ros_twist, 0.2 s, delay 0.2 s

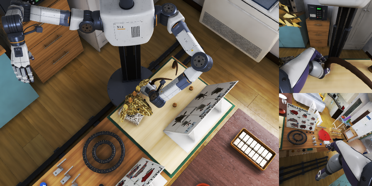R 416 -466 520, 0 0 -100, 100 0 0, 96, tips 15 -12 123, 21 106 124, 4 106 125, -13 107 122, -28 104 102. L 315 114 47, -53 36 -77, 57 82 0, 4, tips 15 -32 124, 16 -58 126, 7 -44 67, -10 -40 59, -21 -40 54. Base. Camera 1119 -25 1636, -43 3 -90, 10 99 -1

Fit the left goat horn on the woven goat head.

right_twist: {linear: {x: 0.000, y: 0.000, z: 0.000}, angular: {x: 0.00, y: 0.00, z: 0.00}}
right_gripper: {position: 0.096}
right_thumb: {thumb_x: 0.000, thumb_y: 0.000, thumb_z: 0.000}
right_index: {index_x: 0.000, index_y: 0.000, index_z: 0.000}
right_middle: {middle_x: 0.000, middle_y: 0.000, middle_z: 0.000}
right_ring: {ring_x: 0.000, ring_y: 0.000, ring_z: 0.000}
right_little: {little_x: 0.000, little_y: 0.000, little_z: 0.000}
left_twist: {linear: {x: -0.002, y: 0.001, z: 0.060}, angular: {x: 0.00, y: 0.00, z: 0.00}}
left_gripper: {position: 0.000}
left_thumb: {thumb_x: 0.000, thumb_y: 0.000, thumb_z: 0.000}
left_index: {index_x: 0.000, index_y: 0.000, index_z: 0.000}
left_middle: {middle_x: 0.000, middle_y: 0.000, middle_z: 0.000}
left_ring: {ring_x: 0.000, ring_y: 0.000, ring_z: 0.000}
left_little: {little_x: 0.000, little_y: 0.000, little_z: 0.000}
cmd_vel: {linear: {x: 0.000, y: 0.000}, angular: {z: 0.00}}
